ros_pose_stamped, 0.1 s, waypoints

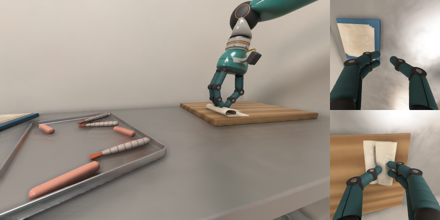R 497 -315 898, 1 18 -98, 9 98 18, 11, tips 0 -15 146, 12 13 146, -12 13 147. L 495 322 938, 24 0 -97, -97 1 -24, 21, tips 0 20 145, 12 -18 147, -12 -18 147. Base. Head -18 12. Camera 183 -29 957, 93 -30 -21, -31 -95 0
right_pose: {position: {x: 0.4974, y: -0.3147, z: 0.8978}, orientation: {x: 0.048, y: 0.995, z: 0.091, w: 0.001}}
right_gripper: {position: 0.0109}
right_thumb: {thumb_x: 0.0000, thumb_y: -0.0151, thumb_z: 0.1457}
right_index: {index_x: 0.0115, index_y: 0.0127, index_z: 0.1465}
right_middle: {middle_x: -0.0115, middle_y: 0.0130, middle_z: 0.1466}
left_pose: {position: {x: 0.4950, y: 0.3224, z: 0.9383}, orientation: {x: -0.698, y: 0.705, z: -0.085, w: 0.087}}
left_gripper: {position: 0.0209}
left_thumb: {thumb_x: 0.0000, thumb_y: 0.0196, thumb_z: 0.1453}
left_index: {index_x: 0.0115, index_y: -0.0184, index_z: 0.1465}
left_middle: {middle_x: -0.0115, middle_y: -0.0184, middle_z: 0.1467}
base: {forward: 0.0000, left: 0.0000, turn_left: 0.000}
head: {pan: -0.313, tilt: 0.209}

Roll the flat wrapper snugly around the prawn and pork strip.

right_pose: {position: {x: 0.4973, y: -0.3199, z: 0.8959}, orientation: {x: 0.048, y: 0.989, z: 0.140, w: 0.004}}
right_gripper: {position: 0.0115}
right_thumb: {thumb_x: 0.0000, thumb_y: -0.0159, thumb_z: 0.1459}
right_index: {index_x: 0.0115, index_y: 0.0134, index_z: 0.1468}
right_middle: {middle_x: -0.0115, middle_y: 0.0132, middle_z: 0.1469}
left_pose: {position: {x: 0.4946, y: 0.3215, z: 0.9384}, orientation: {x: -0.698, y: 0.706, z: -0.087, w: 0.085}}
left_thumb: {thumb_x: 0.0000, thumb_y: 0.0198, thumb_z: 0.1453}
left_index: {index_x: 0.0115, index_y: -0.0180, index_z: 0.1461}
left_middle: {middle_x: -0.0115, middle_y: -0.0184, middle_z: 0.1470}
base: {forward: 0.0004, left: 0.0001, turn_left: 0.000}
